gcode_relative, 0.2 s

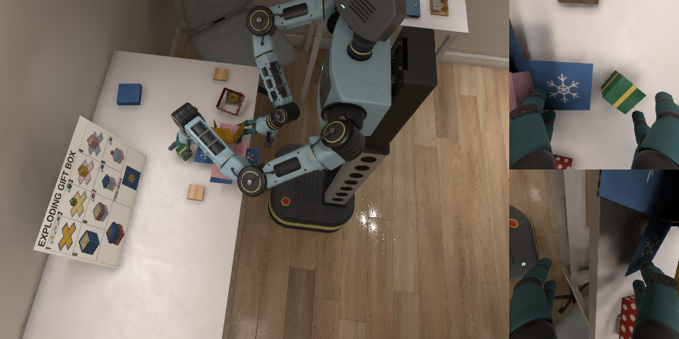R 326 50 806, 50 2 -87, 86 3 50, 112, tips 19 -66 131, 19 67 130, -19 66 131, -19 -66 131. L 530 143 848, -1 0 -100, 100 3 -1, 112, tips 18 85 120, 19 -72 128, -19 -66 131, -19 66 131. Base. Camera 270 706 2118, 2 -37 -93, -99 -12 2

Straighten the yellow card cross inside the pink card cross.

T2 G91 G1 X-0.1 Y-0.1 Z-1.0
